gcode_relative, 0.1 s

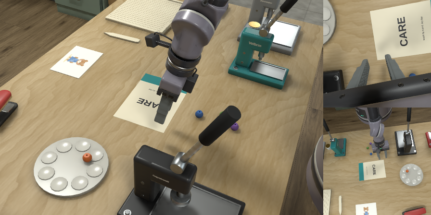R 339 405 72, 12 17 -98, 79 -61 -1, 40. Camera -227 631 655, 68 -26 -68, -33 -94 4

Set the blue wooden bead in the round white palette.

G91 G1 X5.2 Y-23.1 Z-1.1 A0.4 B-0.5 C-1.7 S40.0
